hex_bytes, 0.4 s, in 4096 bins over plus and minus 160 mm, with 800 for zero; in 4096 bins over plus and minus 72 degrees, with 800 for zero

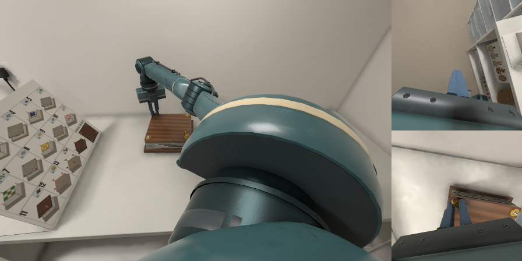R -186 440 650, 0 100 0, 91 0 41, 12. L -468 319 -138, -33 93 17, 44 0 90, 0. Base. Head -64 40. Camera 521, 0 64 77, 100 0 0

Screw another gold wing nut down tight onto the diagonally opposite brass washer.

8008008008017FF7FABEE800800800800800800FFF800800800800800
